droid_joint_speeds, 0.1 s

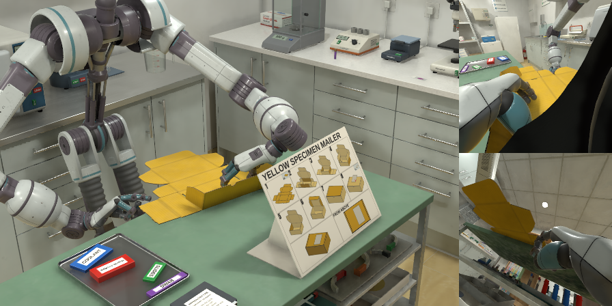R joints 14 56 -68 101 -125 -67 154, 397 -178 767, 82 48 -32, 27 16 95, 0, tips 45 96 117, 40 136 150, 7 50 80. L joints 68 24 -54 69 100 -100 -56, 639 65 906, -47 6 -88, 24 97 -7, 82, tips 24 -8 154, 30 -110 155, 7 -110 154. Torso joints 529. Base. Camera 1962 -1328 1905, -63 65 -42, 72 69 -2

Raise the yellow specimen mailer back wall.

[0.08, -0.28, 0.02, 0.00, 0.07, 0.20, -0.23, 1.00, 0.000, 0.000, 0.000, 0.000, 0.000, 0.000, 0.000, 0.000, 0.000, 0.00, 0.00, 0.00, 0.00, 0.00, 0.00, 0.00, 0.30, 0.000, 0.000, 0.000, 0.000, 0.000, 0.000, 0.000, 0.000, 0.000, 0.000, 0.000, 0.000, 0.00]
